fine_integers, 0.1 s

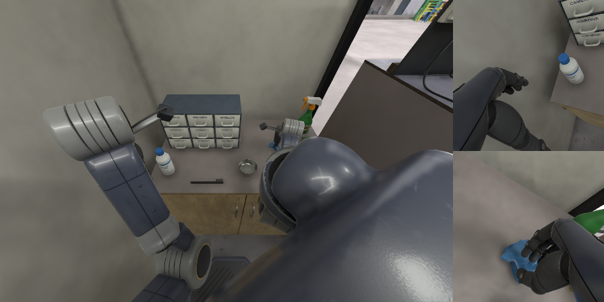R 299 -633 57, 4 -6 -100, 48 -87 7, 17, tips 15 31 124, 21 62 125, 4 63 125, -13 63 122, -28 65 109. L 424 -61 281, 0 0 -100, -100 0 0, 96, tips 15 12 123, 21 -106 124, 4 -106 125, -13 -107 122, -28 -104 102. Head -45 48. Camera 88 -58 612, 47 -47 -75, -71 -71 0
29933,-63299,5691,29763,7690,409,1690,1493,3087,12409,2062,6244,12490,381,6309,12506,-1254,6332,12175,-2754,6534,10894,42367,-6145,28123,22218,-22211,-53,9600,1503,1198,12309,2111,-10566,12424,401,-10619,12530,-1255,-10690,12154,-2815,-10436,10223,-7840,8389

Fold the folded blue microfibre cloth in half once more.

29136,-63369,6785,30421,5772,124,1707,1481,3100,12407,2060,6250,12489,384,6302,12508,-1251,6294,12175,-2732,6549,10875,42365,-6135,28128,22217,-22210,-30,9600,1503,1198,12309,2111,-10566,12424,401,-10619,12530,-1255,-10690,12154,-2815,-10436,10223,-7842,8389
